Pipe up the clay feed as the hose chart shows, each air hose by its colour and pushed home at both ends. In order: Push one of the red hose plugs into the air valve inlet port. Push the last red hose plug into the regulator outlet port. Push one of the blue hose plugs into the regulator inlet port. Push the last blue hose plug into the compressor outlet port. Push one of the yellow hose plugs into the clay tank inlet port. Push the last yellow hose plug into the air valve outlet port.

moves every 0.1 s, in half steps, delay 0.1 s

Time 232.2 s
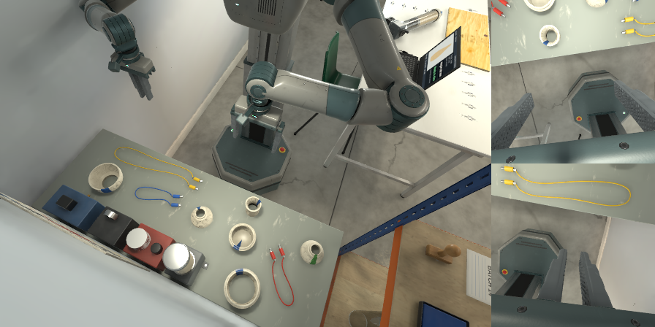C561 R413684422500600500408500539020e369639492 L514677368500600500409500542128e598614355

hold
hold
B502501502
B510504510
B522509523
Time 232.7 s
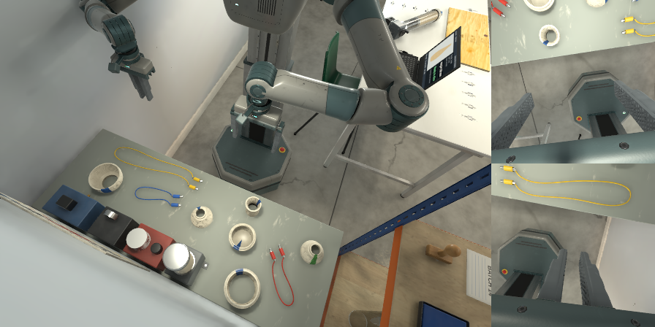C561 R413684422500600500408500539020e369639491 L514677368500600500409500541128e598614354

B534515534
B541518541
B542519542
B538517539
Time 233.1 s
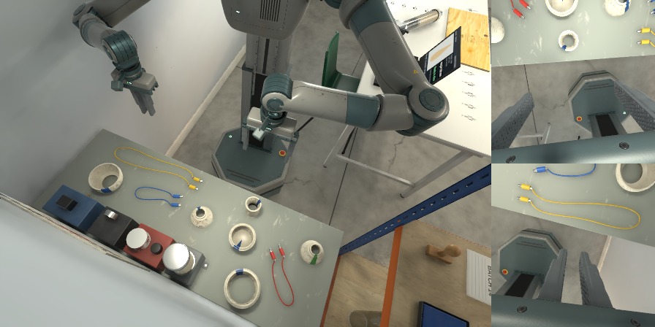C561 R420684399500600500405500530020e371640463 L525677354500600500406500533128e610614348

B529513530
B516507517
hold
hold
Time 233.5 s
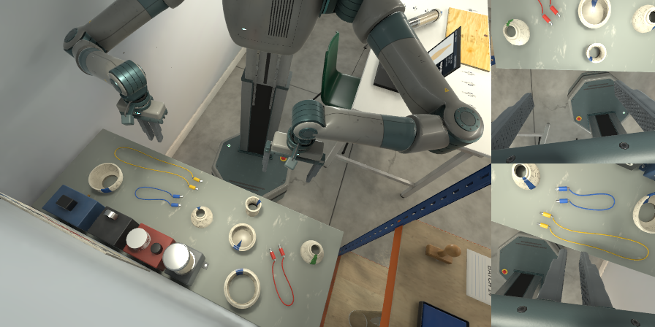C561 R430684374499600501402499522020e374639436 L539678339500600501403499525128e623614342

hold
R499500496
hold
hold
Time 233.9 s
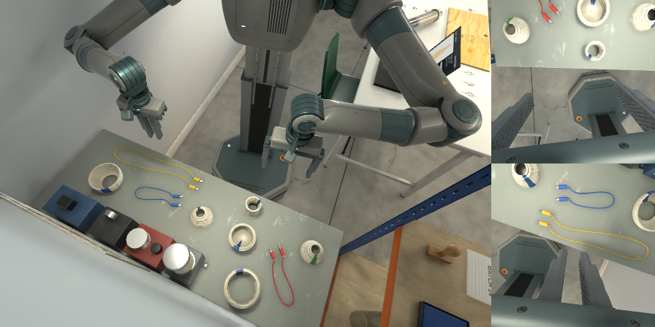C561 R429684377500600500402500522020e374639436 L538677341500600500403500525128e623614342

hold
hold
hold
hold
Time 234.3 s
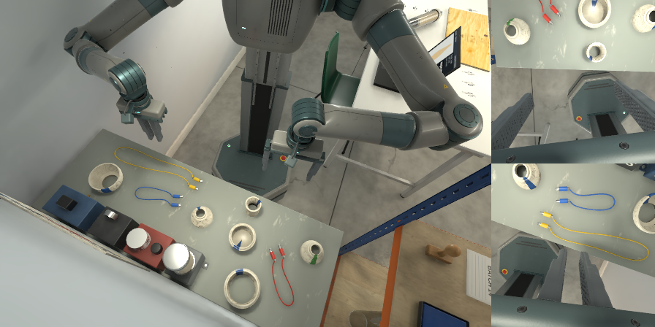C561 R429684375500600500402500522020e374639436 L539678340500600500403500525128e623614342

hold
hold
R476518496500498500500e484476513
R449536491e476470531
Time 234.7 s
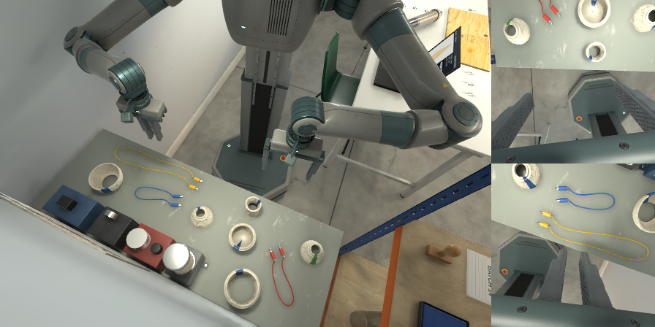C561 R429684376500600500402500522020e374639436 L538677340500600500403500525128e623614342

R419558486498496501500e472472547
R403570482498494500500
R396576478498494501500
R392576477498494501500
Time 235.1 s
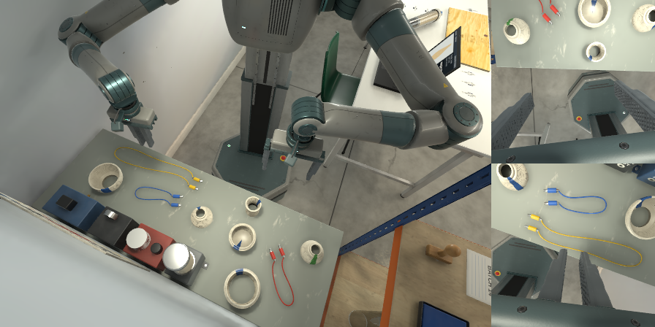C561 R418693373500600500402500520020e370635443 L538677340500600500403500525128e623615342

R394578478496494501500e498508532
R393578481496494501500e501512529
R394580486496494501500
R395580492498494501500
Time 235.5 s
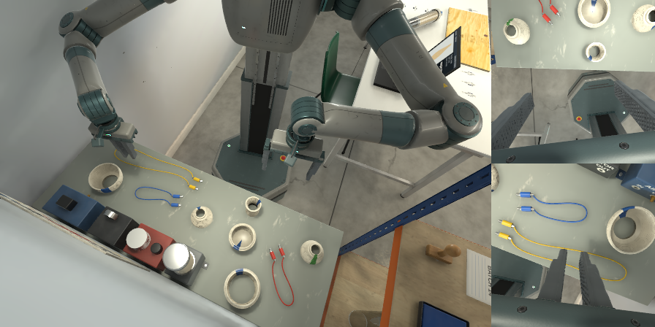C561 R399706369500600499401500516020e369635449 L538677340500600500403500525128e623614342

R393582498498492501500
R394582502
R395582507495494503500
R400580512495494503500
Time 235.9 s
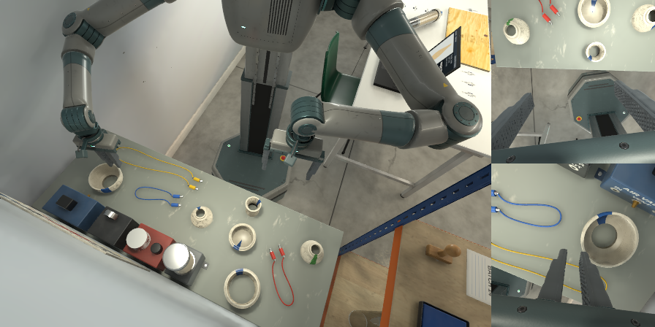C561 R380721368501600498401501512020e369637452 L538677340500600500403500525128e623614342

R412570515497494503500
R430558515498494501500
R458536510
hold
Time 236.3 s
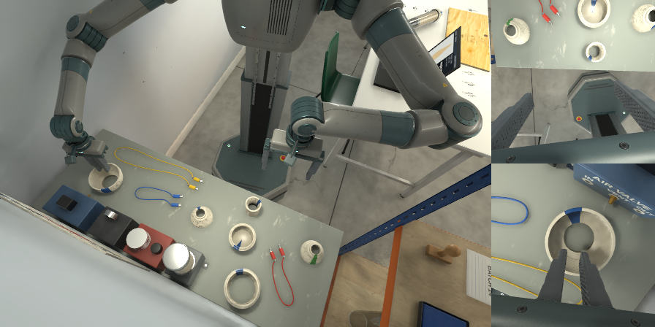C561 R364734370500600497400500508020e370640453 L538677340500600500403500525128e623614342

hold
R501496502
hold
hold
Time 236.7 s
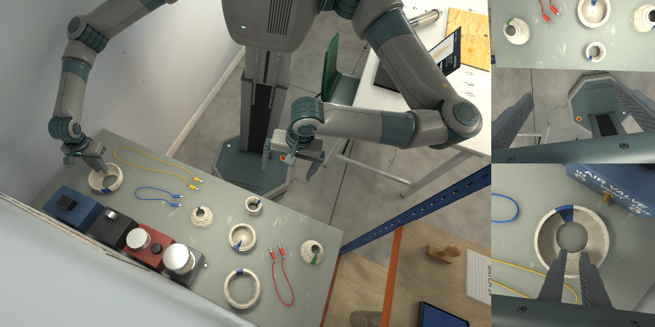C561 R361736370500600496400500507020e371640453 L538677340500600500403500525128e623614342

hold
hold
R504496501
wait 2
R503496503
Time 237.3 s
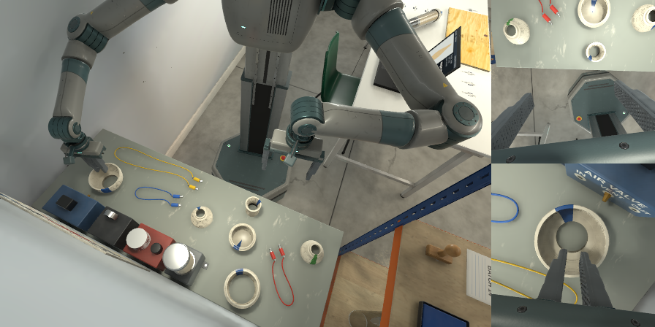C561 R361736370500600496400500508020e371640453 L538677340500600500403500525128e623614342

hold
hold
R503522503
R503548505
R505570505
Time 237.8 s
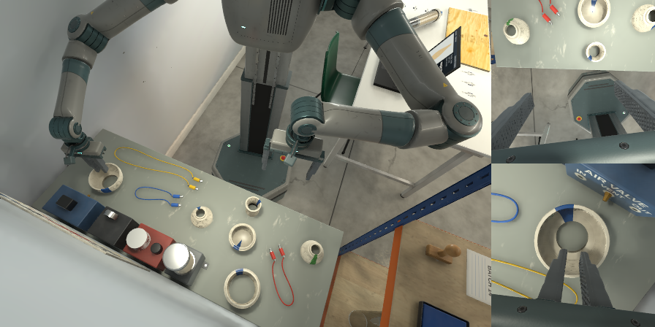C561 R362738371500600496400500508020e371640453 L538677340500600500403500525128e623614342

R504572507
R505560512500500502500
R504544517
R504524526
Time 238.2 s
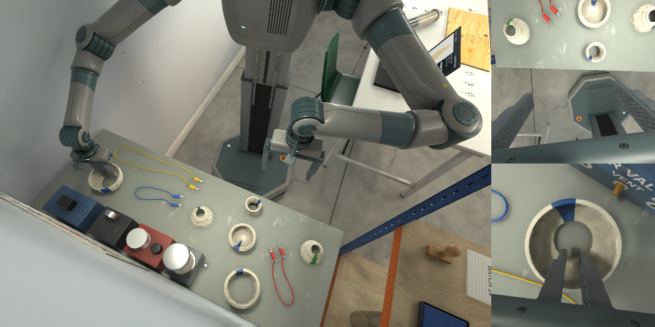C561 R362750372500600497400500508020e374647451 L538677340500600500403500525128e623614342

R502510532
R500500533
R502498533
R501498535
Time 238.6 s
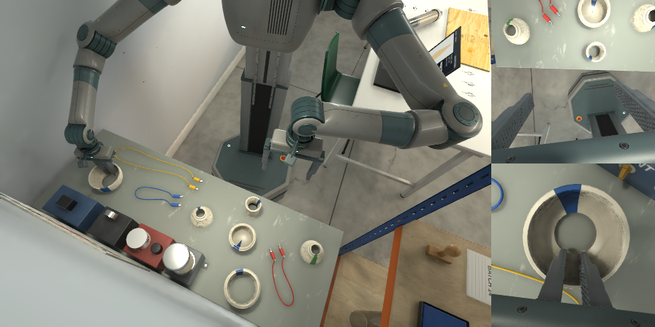C561 R362752377499600496400499508020e374647454 L538677340500600500403500525128e623614342

R502498533
R500498525
hold
hold
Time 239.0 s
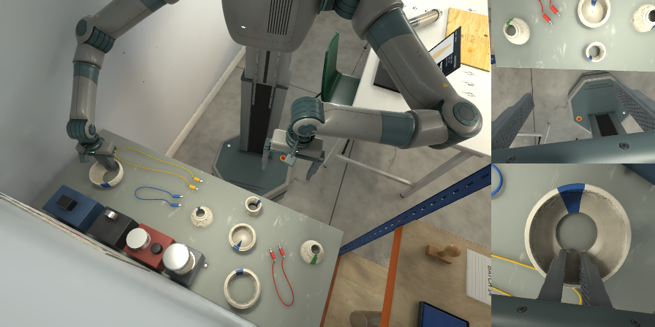C561 R362752381499600496400500508020e372645459 L538677340500600500403500525128e623614342

hold
R503476486
R503448472
R505410464500498500500
R514388470498492500511e475452494
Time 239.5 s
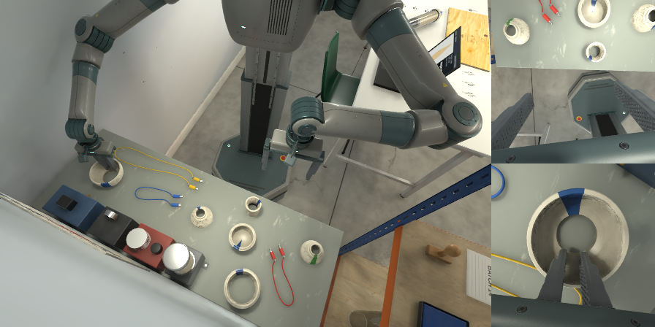C561 R362749379499600496400500508020e372644458 L538677340500600500403500525128e623614342

R539392469496472501500
R566410461492450500500
R590434453488432497500
R597446450486424497500
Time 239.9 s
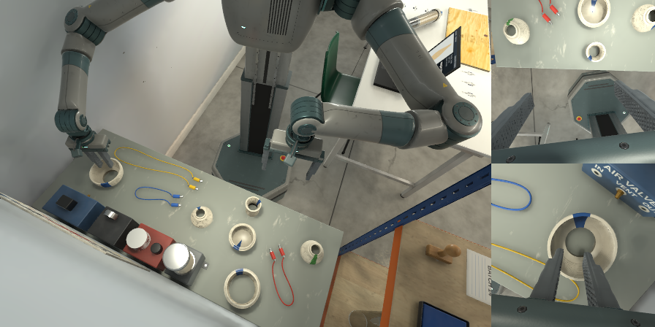C561 R367732373499600494400499494031e368637458 L538677340500600500403500525128e623614342

R604452448487420495500
R605452450487420493500
R605452450490420491500
R604452454490420489500
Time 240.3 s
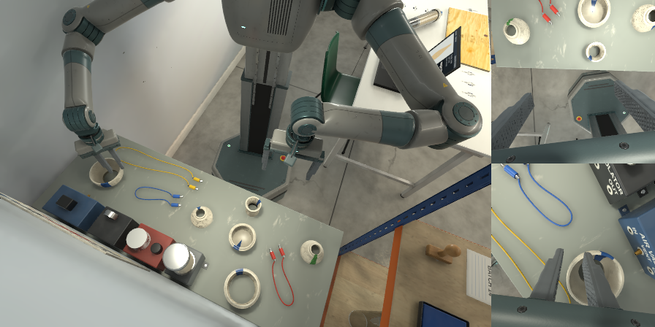C561 R384723364506599488414499449031e368636455 L538677340500600500403500525128e623614342

R607452453490420489500
R604452454491422487500
R606454457493422488500
R606454457495422486500
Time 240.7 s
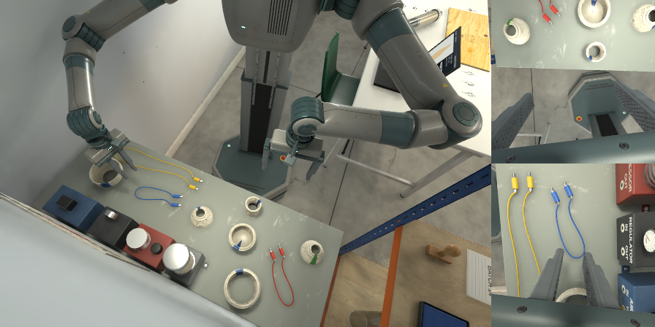C561 R402715356519598488447500415031e370637446 L538677340500600500403500525128e623614342

R605454458495420486500
R600454461497424487500
R584458468499434487500
R566468475501450490500
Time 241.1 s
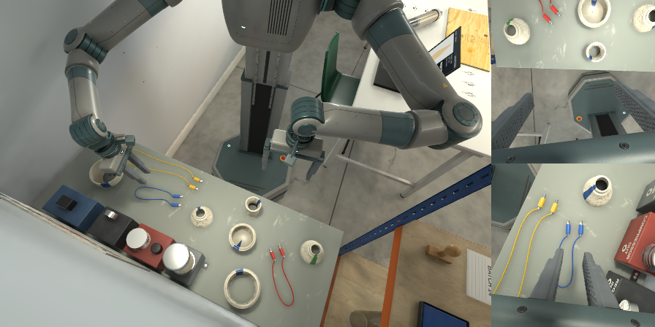C561 R420708348530595497492500400031e376639432 L538677340500600500403500525128e623614342

R540480487500470494500
R519490497500486498500
hold
hold
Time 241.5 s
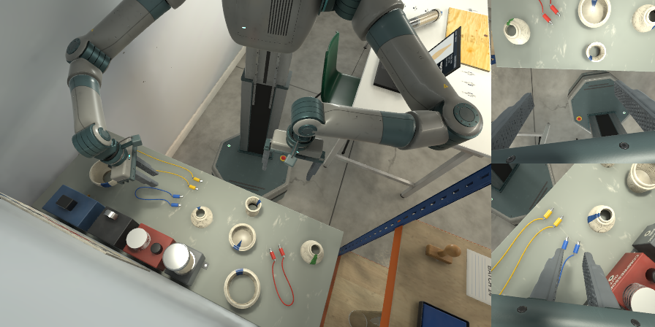C561 R429704345534594505515500401031e380639423 L539678340500600500403500525128e623614342

hold
hold
R502498500
B501502503
B503507513
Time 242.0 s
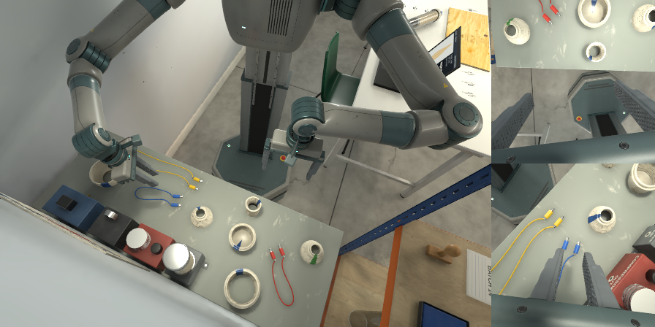C561 R429704345534594505515500401031e380639423 L538677340500600500403500525128e623614342

B506514528
B509522542
B511528554
B513534564
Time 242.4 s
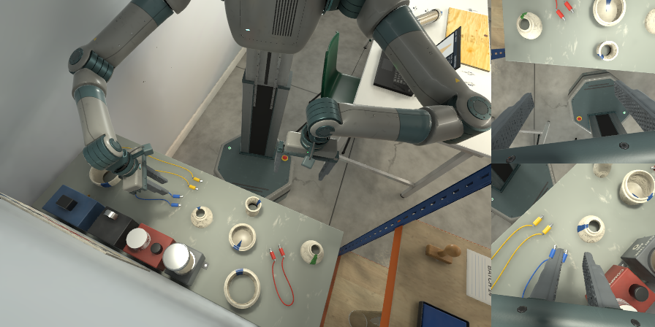C561 R442704335534594507522499403031e389639409 L551677339501600500402501518128e637614346

B514537571
B514539575
B514539575
B514537572
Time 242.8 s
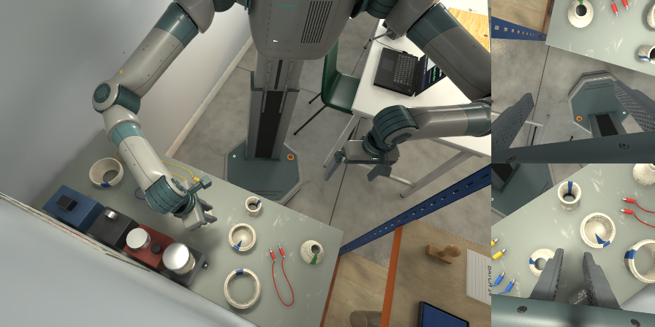C561 R486704311531594514541500409031e417639373 L592678337500600500400500497128e673614362

B513534566
B511529558
B509523546
B506516532
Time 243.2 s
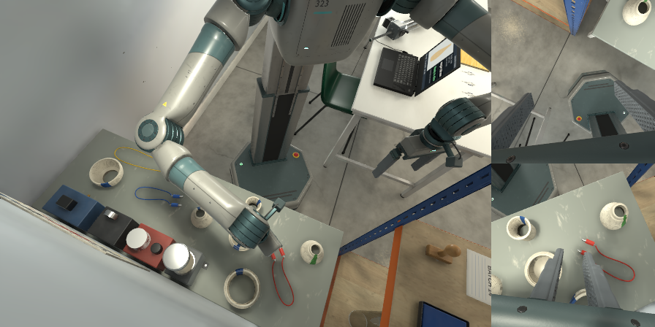C561 R530703298528594520558500419031e451639346 L630678344500600500402500478128e704614384

B503509517
hold
hold
hold
